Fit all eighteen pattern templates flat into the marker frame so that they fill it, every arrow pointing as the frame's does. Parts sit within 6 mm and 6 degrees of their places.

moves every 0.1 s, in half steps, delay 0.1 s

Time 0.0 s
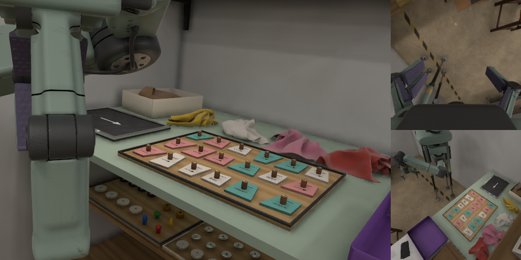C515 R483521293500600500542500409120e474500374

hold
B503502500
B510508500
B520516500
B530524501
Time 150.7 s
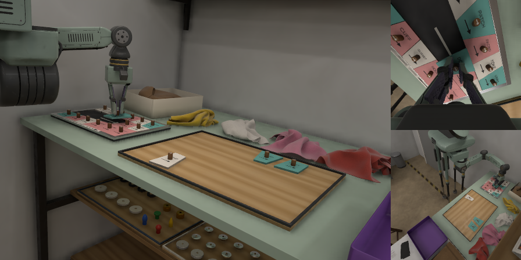C515 R436565533500600499591501542012e358515488

R498510502
R500506500
R500504500
hold
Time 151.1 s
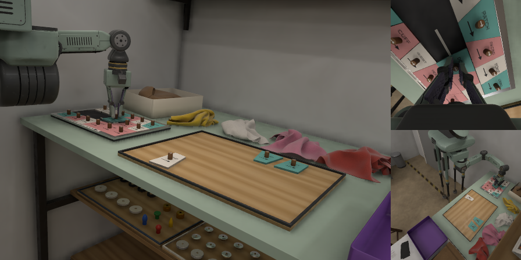C515 R435567533499600500591501542012e358516488

R500502500
hold
hold
hold
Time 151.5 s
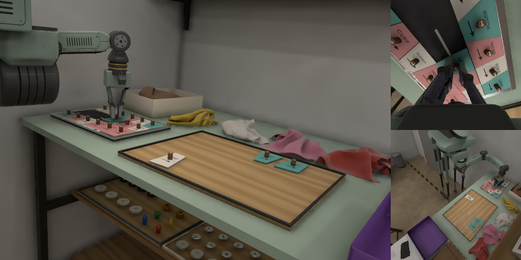C515 R435568533499600500591501542012e358516488

R500500502
hold
R500502502
R500504500
R500504500
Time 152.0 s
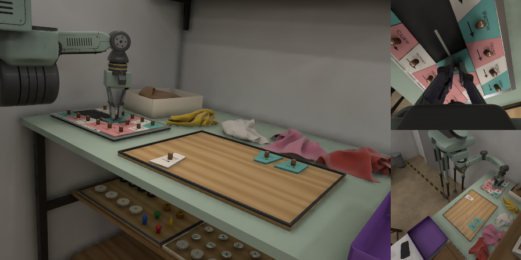C515 R435568534499600500591501542012e358516488

R500506500
R502506498
R506506497
hold
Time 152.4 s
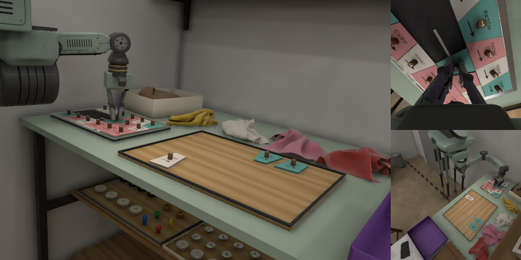C515 R436569533500600500591501542012e358517489

hold
hold
R500500500500502500520
hold
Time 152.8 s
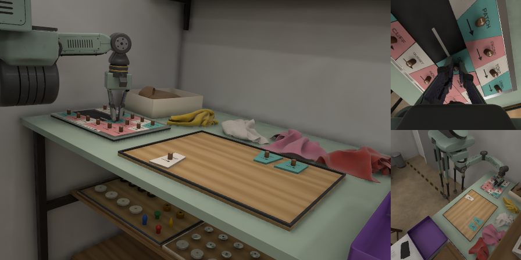C515 R436569533500600500591501541016e358517489

hold
hold
hold
hold
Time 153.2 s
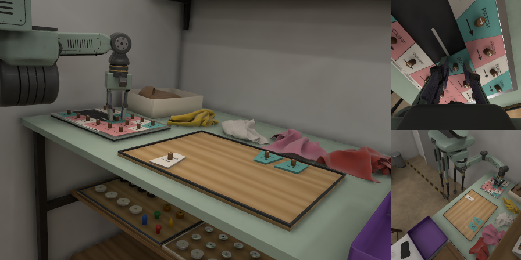C515 R436569533500600500591501541032e358517489

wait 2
R500494500
R500484498
R511472493
R523464486
R545464476
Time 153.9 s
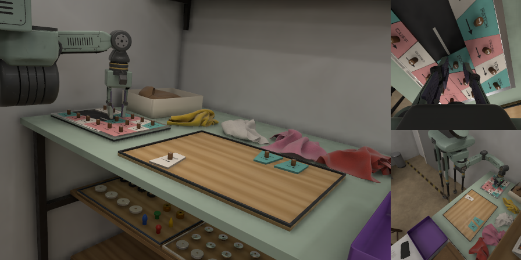C515 R437565532500600500591500541032e360514489

R564468466
R587478454
R606488444
R621496440
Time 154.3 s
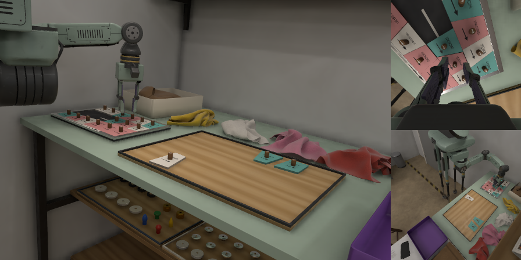C515 R452560525499600500591501541032e370510496

R625502440500498498500
R619504439
R619504436
R617504433
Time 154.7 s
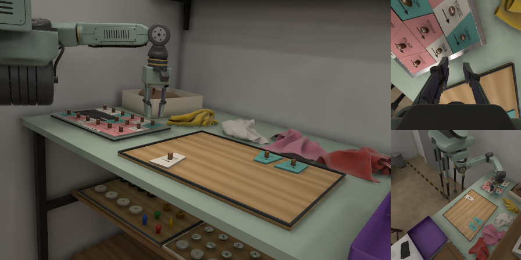C515 R480560510499600500591501542032e391507504

R617504433
R619504434
R623500436
R625498436
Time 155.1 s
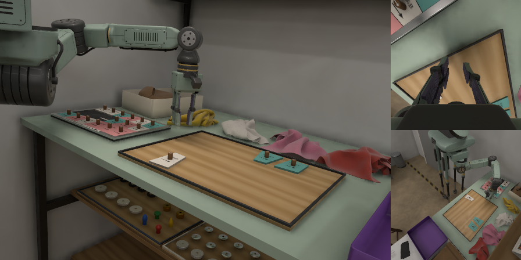C515 R502561498499600500591501542032e416505506

R621496440
R623496438
R621496440
R621498440
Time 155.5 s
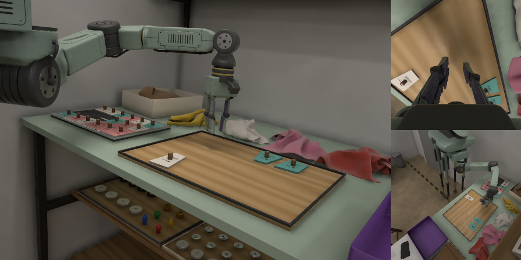C515 R530560484499600500591501542032e442505501

R620500442
R625502440
R623502440
R614506441
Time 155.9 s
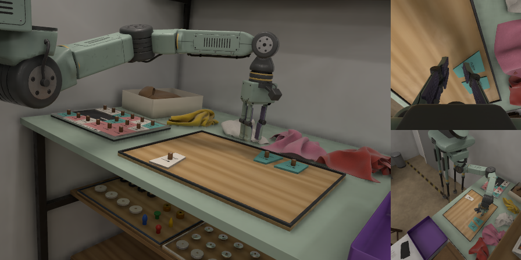C515 R553560473499600499591501542032e468506488

R600512446
R577520457
R553522473
R531516487
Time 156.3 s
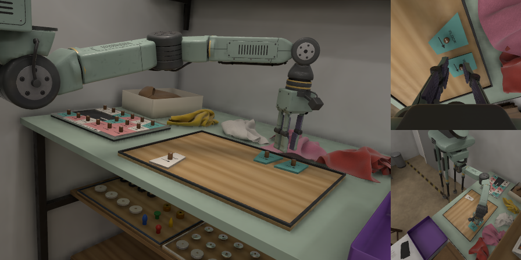C515 R572563461499600500591501542032e483509474

R517510496
hold
hold
hold
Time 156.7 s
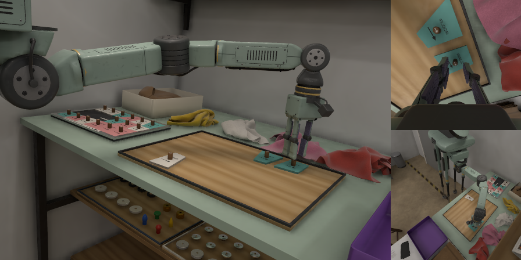C515 R574564461500600500591500542032e485510472

hold
R498510500
R498520500
R498526500
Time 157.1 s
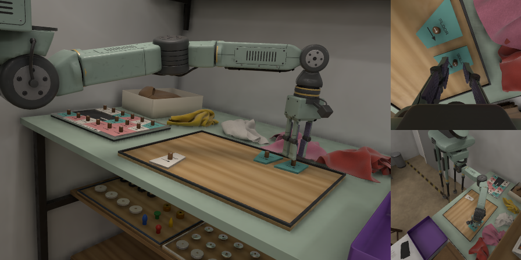C515 R574566461500600500591500542032e485511473

R500524500500500500477
R500516500
R500508500
hold
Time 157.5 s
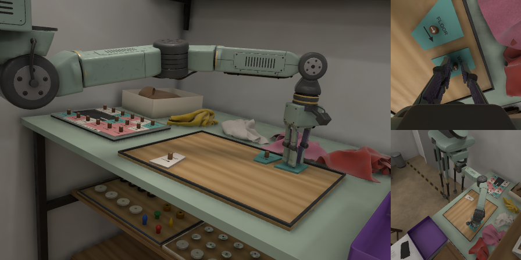C515 R574570461500600500591500542016e485513474

hold
hold
R498494500
R496488502500500500497
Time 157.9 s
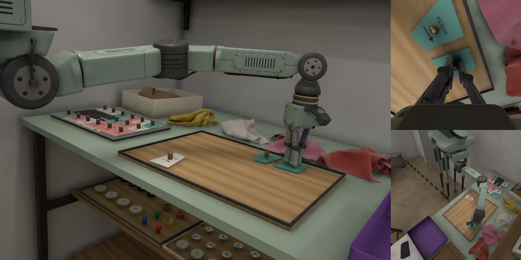C515 R574570461500600500591500542011e484513474

R487474507500500500497
R477464514500500500497
R459456526500500500497
R438458538500500500497
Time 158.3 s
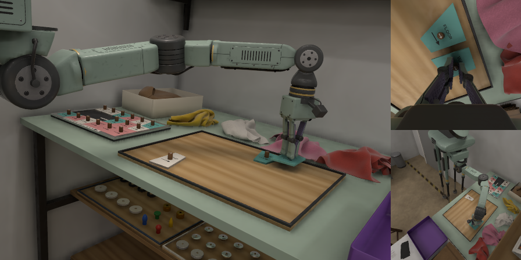C515 R569563463500600500591500542011e480509478

R410466551500498502497
R392478558498500502497
R381492562498500502497
R379500562500500502497
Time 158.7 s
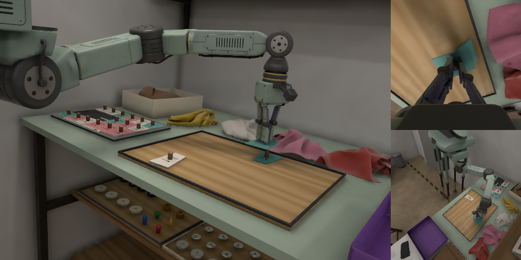C515 R549558475501600500591499542011e460504493

R383504561500500502497
R385502561
R381502562498500502497
R379502562498500502497
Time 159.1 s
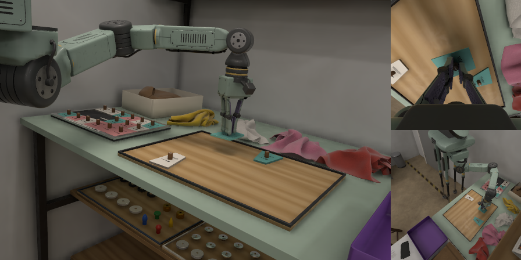C515 R521559489501600500591499542011e435504503

R379500562500500502497
R375500564500500502497
R379500564498500502497
R374504570498498502497
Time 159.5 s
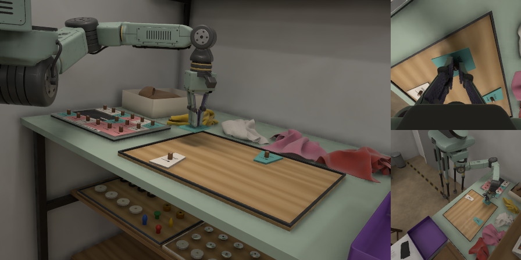C515 R499559500501600500591499543011e409504506

R374504570500500502497
R377504566500500502500
R375502568
R374500570
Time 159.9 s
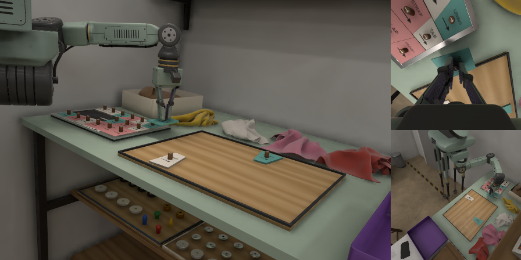C515 R474559514501600500590500543011e384507501

R376498570500500502497
R376498570
R379498568
R383500567
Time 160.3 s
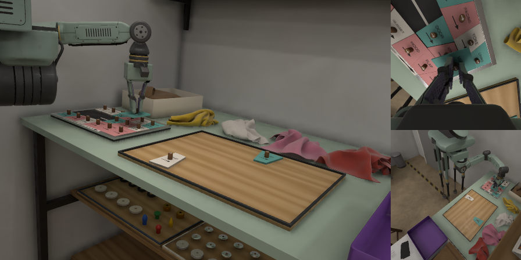C515 R448559528500600499590500543011e366510493

R392506558
R396514552
R420522538
R445528531
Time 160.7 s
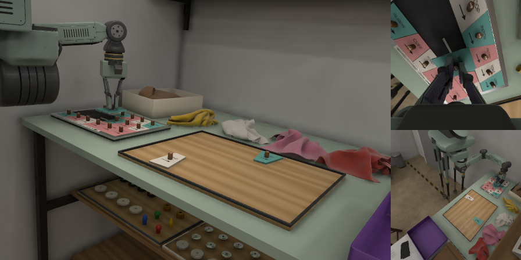C515 R427561539500600499590500543011e355513486

R472530519
R489524509
R498516502
R500510500
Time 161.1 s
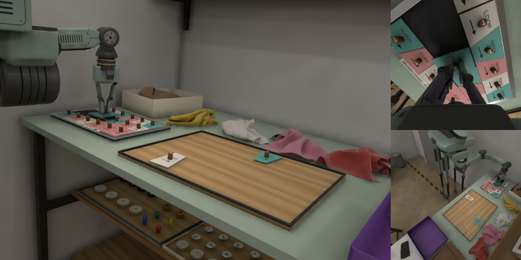C515 R423566541500600500590500543011e354516485

hold
R502502500
R500502500
hold
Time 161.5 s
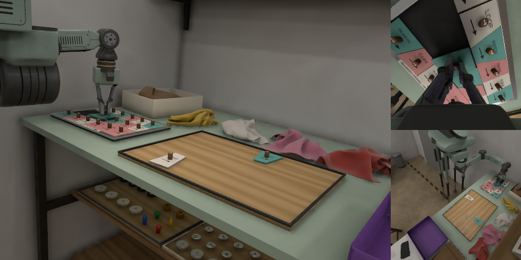C515 R423567541500600500590500543011e354516485

R500502502
hold
hold
hold
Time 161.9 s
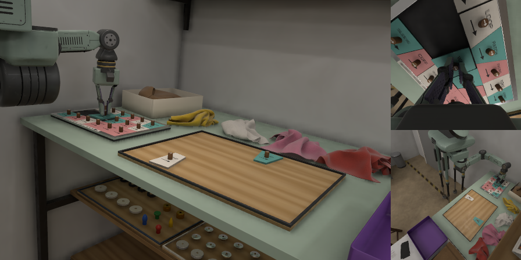C515 R423568542500600500590500543011e354517485

R500500500500498500500
R502502500
R502504500
R502506500
R500506500
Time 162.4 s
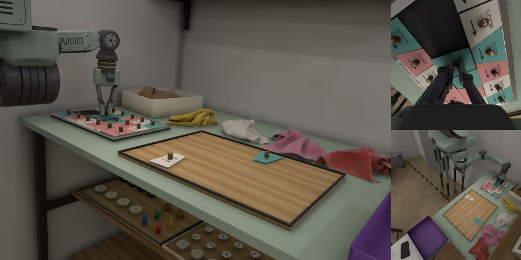C515 R424568542500600500590500544011e354517485

R500506500
R502504498
R504502496
R507500495
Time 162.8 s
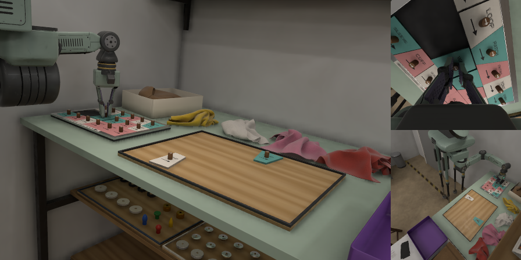C515 R424569541500600500590500544011e354517485

R506500497
R504502498
R502504500
hold
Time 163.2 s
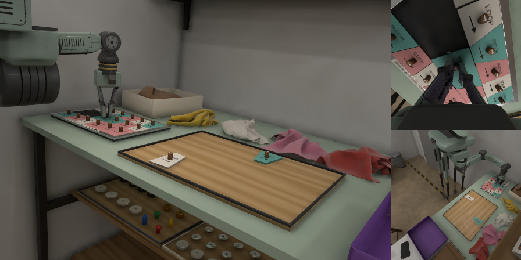C515 R425570541500600500590500544011e354517486

hold
R500502500500500500521
hold
hold
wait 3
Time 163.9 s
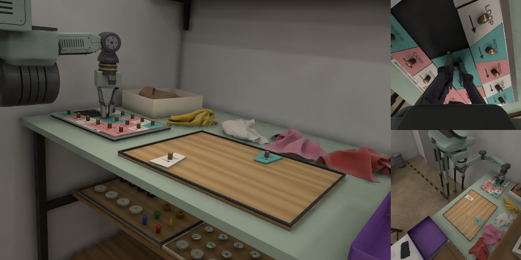C515 R425570541500600500590500544014e354518486

hold
hold
hold
hold
